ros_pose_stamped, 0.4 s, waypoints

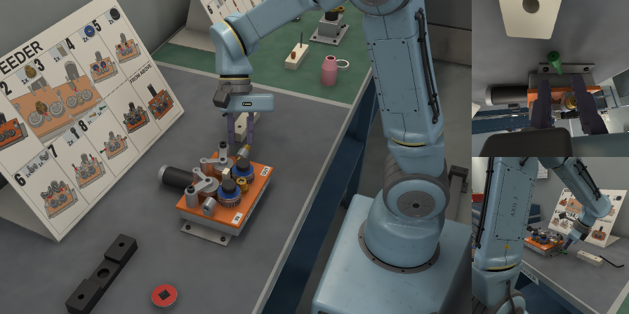R 408 56 49, -19 46 -86, -92 -39 0, 23. Camera 63 773 698, 33 -68 -66, -91 -41 -3
pose: {position: {x: 0.4084, y: 0.0564, z: 0.0492}, orientation: {x: -0.804, y: 0.535, z: 0.217, w: 0.144}}
gripper: {position: 0.0235}

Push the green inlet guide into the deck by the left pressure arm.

pose: {position: {x: 0.4109, y: 0.0540, z: 0.0425}, orientation: {x: -0.809, y: 0.523, z: 0.226, w: 0.144}}
